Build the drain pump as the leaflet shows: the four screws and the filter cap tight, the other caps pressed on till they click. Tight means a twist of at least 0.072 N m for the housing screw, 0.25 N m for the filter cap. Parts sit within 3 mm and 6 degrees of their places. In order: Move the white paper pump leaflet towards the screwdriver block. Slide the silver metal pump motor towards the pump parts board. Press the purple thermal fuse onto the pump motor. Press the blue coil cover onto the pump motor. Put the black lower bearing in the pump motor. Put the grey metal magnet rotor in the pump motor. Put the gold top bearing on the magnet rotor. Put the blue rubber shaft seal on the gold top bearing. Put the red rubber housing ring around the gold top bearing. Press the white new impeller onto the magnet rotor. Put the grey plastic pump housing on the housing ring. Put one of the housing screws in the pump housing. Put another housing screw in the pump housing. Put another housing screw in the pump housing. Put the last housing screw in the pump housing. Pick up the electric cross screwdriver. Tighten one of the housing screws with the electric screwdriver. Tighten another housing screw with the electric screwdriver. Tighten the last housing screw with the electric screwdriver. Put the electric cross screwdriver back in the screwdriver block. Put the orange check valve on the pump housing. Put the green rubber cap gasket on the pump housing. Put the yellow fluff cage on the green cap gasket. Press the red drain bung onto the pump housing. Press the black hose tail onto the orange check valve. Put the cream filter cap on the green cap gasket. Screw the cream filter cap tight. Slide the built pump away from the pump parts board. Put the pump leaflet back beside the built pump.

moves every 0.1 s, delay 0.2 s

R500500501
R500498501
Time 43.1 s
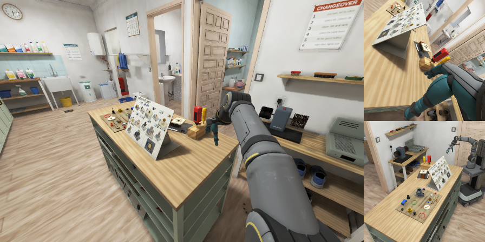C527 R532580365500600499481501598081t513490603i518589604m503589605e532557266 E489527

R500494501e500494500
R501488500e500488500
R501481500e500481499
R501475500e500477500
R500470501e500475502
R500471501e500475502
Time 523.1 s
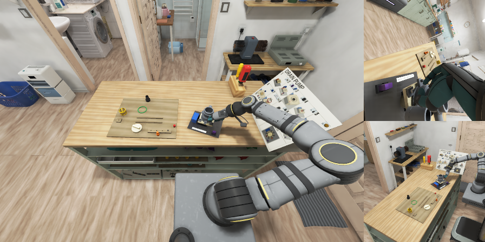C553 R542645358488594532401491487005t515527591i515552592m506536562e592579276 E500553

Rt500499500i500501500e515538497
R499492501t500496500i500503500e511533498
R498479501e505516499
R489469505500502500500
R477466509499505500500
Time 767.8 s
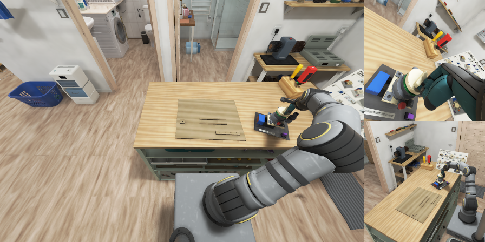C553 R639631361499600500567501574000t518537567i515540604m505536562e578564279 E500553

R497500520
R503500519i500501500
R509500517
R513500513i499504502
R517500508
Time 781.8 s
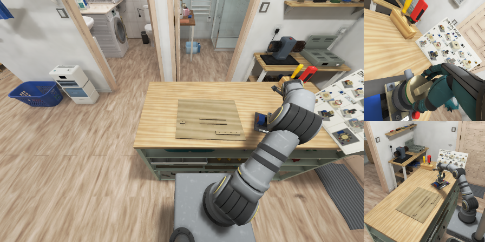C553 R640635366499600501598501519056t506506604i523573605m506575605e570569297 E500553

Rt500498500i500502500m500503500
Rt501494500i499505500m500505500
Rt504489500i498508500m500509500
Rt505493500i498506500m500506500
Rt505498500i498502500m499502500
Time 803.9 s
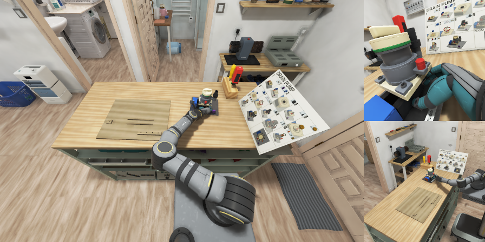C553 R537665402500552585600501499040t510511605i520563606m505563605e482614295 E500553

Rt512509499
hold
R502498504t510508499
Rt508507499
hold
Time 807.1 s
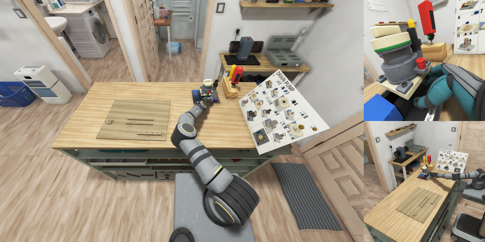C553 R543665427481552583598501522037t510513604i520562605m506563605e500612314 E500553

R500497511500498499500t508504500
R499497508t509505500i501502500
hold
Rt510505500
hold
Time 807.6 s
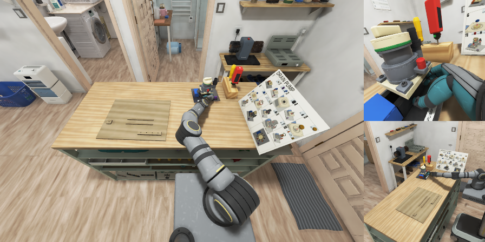C553 R543665432477553582596501527037t510514605i520563605m506563605e505612317 E500553

Rt510505499
hold
R500497502t511506499i501500499
R499497498
R499496494m499500500
R498495488
R497494483i500500501
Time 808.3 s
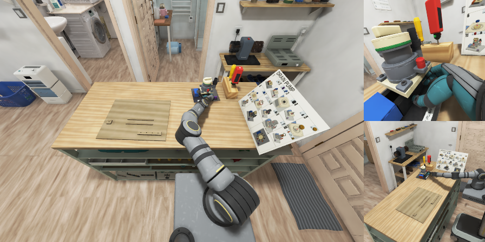C553 R543665431477553582596500527035t515516604i521564605m506563605e505612317 E500553

R497489477500500500500t496498501
R497484473t493497501
R498485476t493497500i499499500m501500500
R499491486
hold
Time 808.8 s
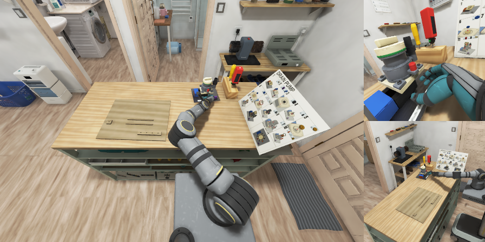C553 R541661422477552582596500527034t516517605i521564606m505563605e498605312 E500553

Rt499499500
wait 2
R501493495
R501485487
R502472477
R504462469e493459476
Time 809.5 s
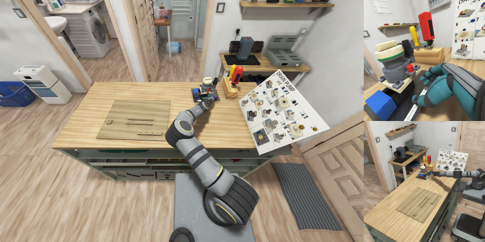C553 R541659419477552582596500527035t513516604i520563605m506563605e496601309 E500553

R509458465497500501500e503447475
R515459466492500502500
R523461470486501503500
R530462472481501504500
R535460474479501505500
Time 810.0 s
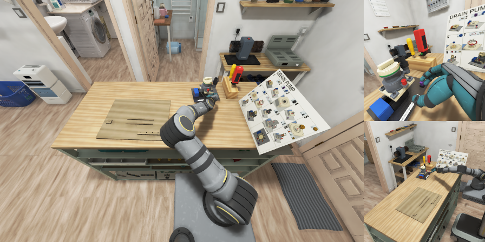C553 R544643407477555580596502527035t513516604i520563605m506563605e497581300 E500553

R538457474478500505500
R540455474478500505500
R541454472478500504500
R542456471478500504500
R543459471479500505500
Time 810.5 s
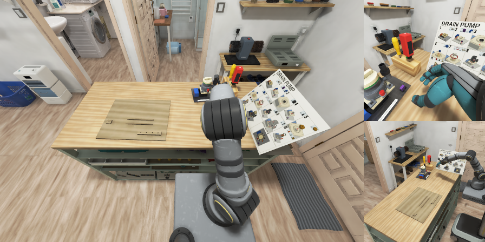C553 R556628395474573563596514523035t513516604i520563605m506563605e524555290 E500553

R545462471479500505500
R545463472479500505500
R546464472479500505500
R547464473480500505500
R547464473481501504500
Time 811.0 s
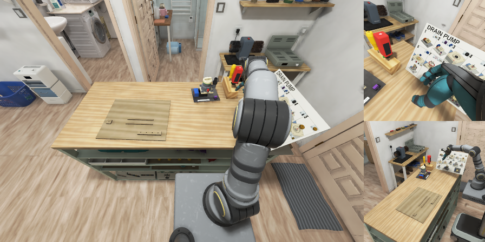C553 R577609380468588534595528515035t513516604i520563605m506563605e537552286 E500553

R546465473481501504500
R540469475483500503500
R533476480486500503500
R521484487491500502500
R511493494495500501500
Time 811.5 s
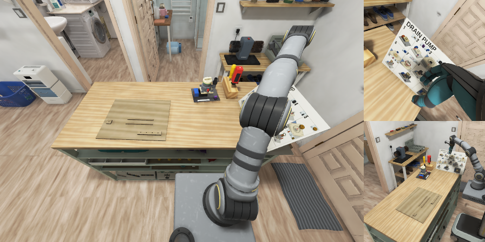C553 R597593367463593508593537504035t513516604i520563605m506563605e547559297 E500553

hold
hold
hold
hold
Rt500497501i500504501m500502500
Rt499488501i499513501m499509501
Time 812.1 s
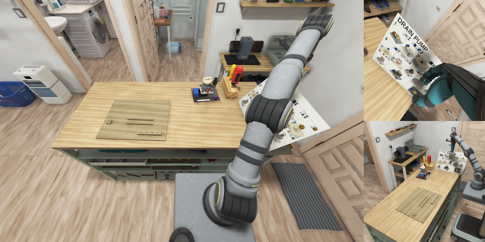C553 R602589363461592500592539502035t513516604i520563605m506563605e553564302 E500553

Rt500480500i498518500m498518501
Rt500479498i498517499m498522500
Rt500485498i499514498m499517499
Rm499509499
hold
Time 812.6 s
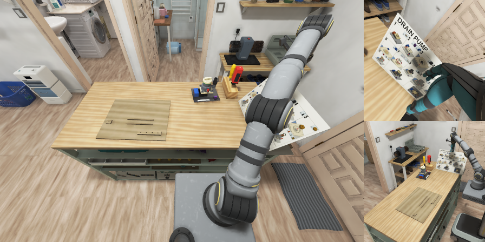C553 R602589363461592500592539502077t513495604i518584606m504584606e553564302 E500553

hold
B500499500
B501491500
B503478500
B505463500
B506452500
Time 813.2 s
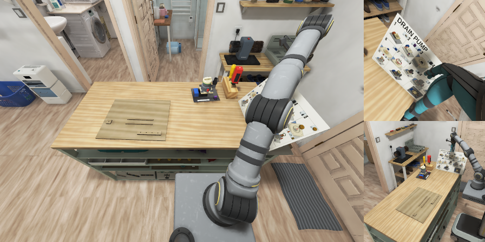C553 R603589363462592500592538502081t512490603i518588605m503589606e554563302 E500553

B507445500
B508442499
R500499500 B508442499
B507448500
B505458500
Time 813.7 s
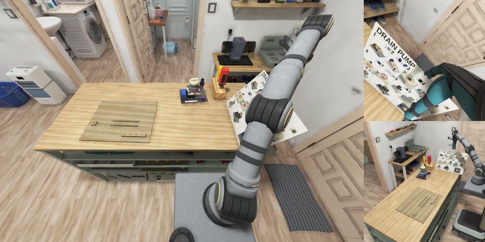C553 R603589363461592500592539502081t512490603i518588605m503589606e556564302 E500553

B503470500
B502485500
hold
hold
hold
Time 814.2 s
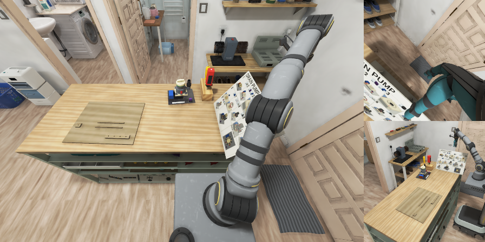C553 R602589363461592500592539502081t512490603i518588605m503589606e552564302 E500553

hold
hold
hold
R494510499t500501500i500499500m500499499
R488520498t500506502i500493501m500494500
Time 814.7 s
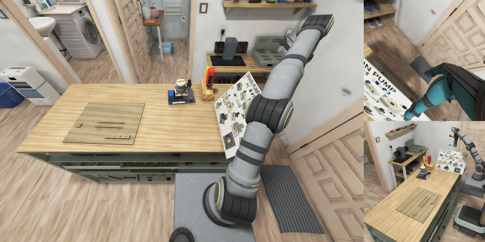C553 R603589363461592500592539502081t512490603i518588605m503589606e553564302 E500553

R482528497t500511501i500489500m500488500
R482530498t500515501m500487500
R485529499i500495498m500488500
R488527499t500509499i500493499m500495500
R491524499t500503500i500495500m500495500
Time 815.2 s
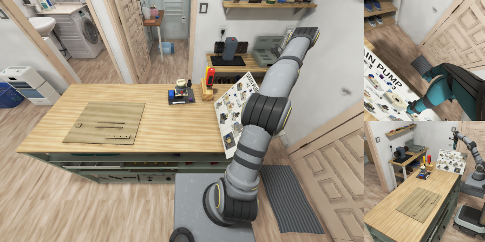C553 R598597363461592500592539502064t513501605i518576606m503578605e546559297 E500553

R492521499i500499500m500499500
R495513499t500508500i500495500m500496500
Rt500501500i500498500m500498500
Rt500506500i500495500m500497500
Rt500498500i500501500m500499500
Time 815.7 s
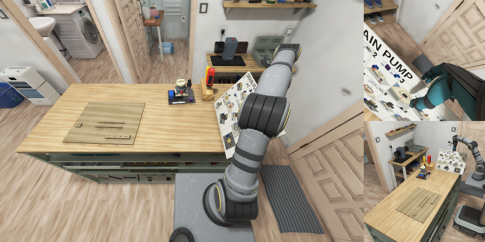C553 R593607362461592500592539502051t513508605i518571605m503571605e543556295 E500553

Ri500501500
R500500501t500502500i500497500m500497500
Rt500504500i500495500m500495500
Ri500495500m500495500
Rt500505500i500495500m500495500
Rt500505500i500495500m500495500
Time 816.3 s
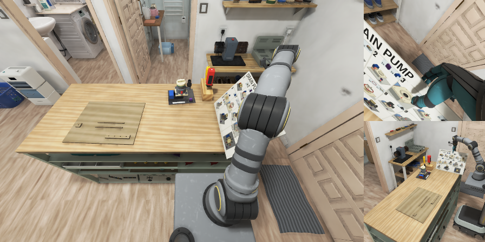C553 R593608362461592500592539502040t513513605i518565605m503566605e543556294 E500553

Rt500505500i500495500m500495500
Rt500505500i500495500m500495500
Rt500505500i500495500m500495500
Rt500506500i500495500m500495500
Rt500505500i500495500m500495500
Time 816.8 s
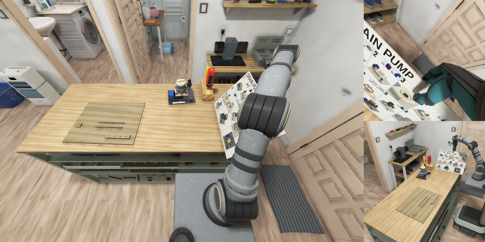C553 R593608362461592500592539502026t513520605i518557605m504558605e543556295 E500553

Rt500506500i500495500m500495500
Rt500506500i500495500m500495500
Rt500506500i500495500m500495500
Rt500506500i500494500m500495500
Rt500506500i500494500m500494500
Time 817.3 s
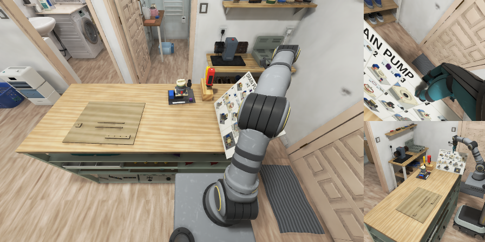C553 R593608362461592500592539502010t513528605i518550606m504550605e543556295 E500553

Rt500502500i500495500m500494500
Rt501509496i499494497m500498498
Rt502520491i499488494m500495496
Rt504530483i498483490m501493494
Rt504530484m501493496
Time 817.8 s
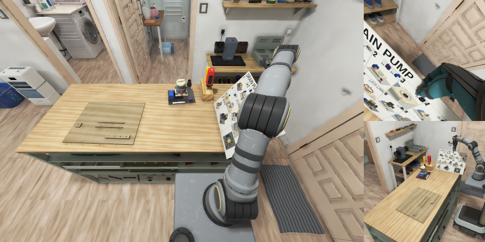C553 R593608362461592500592539502000t513532605i518543606m503544605e543556294 E500553

hold
Rt503527486
R499499500
R492496500500500496500
R483492501500500493500
R473487501500499489500
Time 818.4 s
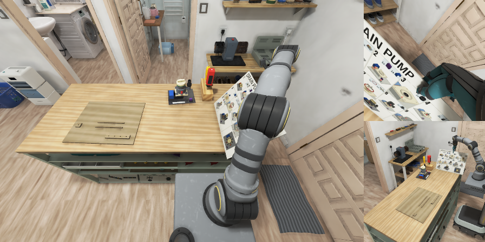C553 R593608362461592500592539501000t513535604i519544605m505545605e543556294 E500553

R468485500500500486500
R466484500500500485500
R468483499500500485500
R476480500500500490500
R485478500500500495500
